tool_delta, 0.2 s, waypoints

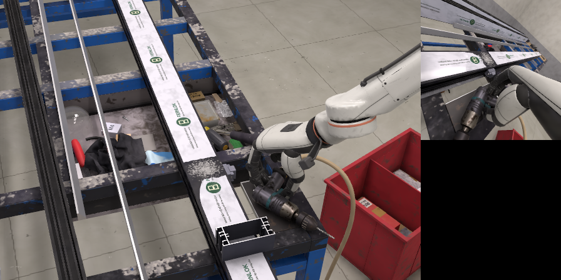R 152 908 928, 0 100 0, -76 0 66, 39, tips 22 37 176, 33 96 178, 9 99 177, -14 58 83, -30 58 75. Camera 934, 1 64 77, 100 -1 0

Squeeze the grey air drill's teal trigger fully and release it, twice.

R500499500500500500485t502525493i499486497m499486495r499501497l500501498
